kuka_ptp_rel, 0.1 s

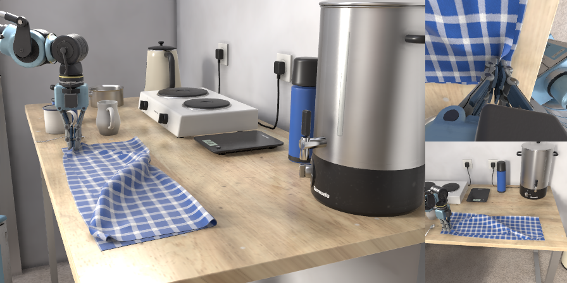R joints -17 -6 110 0 91 74, 700 133 906, -3 -1 -100, -84 -55 3, 2. Camera 1556 -955 1273, -36 89 -26, 93 38 0

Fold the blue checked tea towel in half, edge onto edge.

PTP_REL {A1 -0.07, A2 -0.09, A3 -0.94, A4 0.09, A5 -0.31, A6 0.07}
GRIP(0.0)
